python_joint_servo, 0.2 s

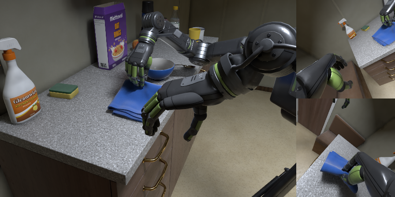R joints 31 63 -1 102 88 -88 -24, 452 -376 88, 6 3 -100, 73 68 6, 4, tips 13 31 125, 19 50 125, 4 51 126, -13 47 122, -28 49 109. L joints 112 33 -96 99 86 -51 34, 531 13 178, 12 -12 -99, -76 63 -17, 49, tips 14 -15 124, 21 -79 125, 3 -79 125, -13 -80 122, -28 -82 109. Torso joints 351. Camera 709 340 453, -32 -81 -49, -93 36 0
right.servo_j([0.540, 1.104, -0.018, 1.781, 1.542, -1.531, -0.419])
right.gripper.move(0.004)
right.move_thumb(0.013, 0.031, 0.125)
right.move_index(0.019, 0.050, 0.125)
right.move_middle(0.004, 0.051, 0.126)
right.move_ring(-0.013, 0.047, 0.122)
right.move_little(-0.028, 0.049, 0.109)
left.servo_j([1.962, 0.569, -1.684, 1.727, 1.500, -0.894, 0.589])
left.gripper.move(0.049)
left.move_thumb(0.014, -0.015, 0.124)
left.move_index(0.021, -0.079, 0.125)
left.move_middle(0.003, -0.079, 0.125)
left.move_ring(-0.013, -0.080, 0.122)
left.move_little(-0.028, -0.082, 0.109)
torso.move(0.351)

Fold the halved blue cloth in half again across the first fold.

right.servo_j([0.349, 1.138, 0.113, 1.799, 1.575, -1.486, -0.480])
right.gripper.move(0.000)
right.move_thumb(0.017, 0.058, 0.116)
right.move_index(0.019, 0.035, 0.119)
right.move_middle(0.004, 0.044, 0.123)
right.move_little(-0.028, 0.050, 0.109)
left.servo_j([1.961, 0.568, -1.684, 1.726, 1.500, -0.894, 0.589])
left.gripper.move(0.050)
left.move_thumb(0.015, -0.015, 0.124)
left.move_middle(0.004, -0.079, 0.125)
left.move_ring(-0.012, -0.080, 0.122)
left.move_little(-0.028, -0.081, 0.109)
